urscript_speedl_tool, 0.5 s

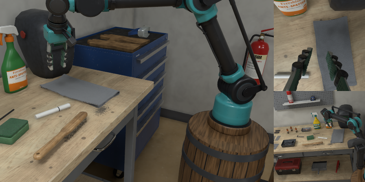R -293 327 967, -16 94 30, 79 -6 61, 38. Camera 1370, 2 41 91, 100 -5 0

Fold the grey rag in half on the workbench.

speedl(in_tool([-0.154, 0.084, -0.113, 0.08, -0.46, 0.02]), a=5)
rq_move(171)
